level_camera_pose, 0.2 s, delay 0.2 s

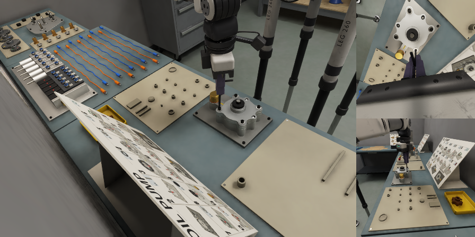R 63 398 492, 0 100 1, 1 1 -100, 4. Base. Camera 527, -9 71 70, 99 13 0
R516599373500600501501501400004 B500500500

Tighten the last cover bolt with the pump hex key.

R516600373500600501501501400000
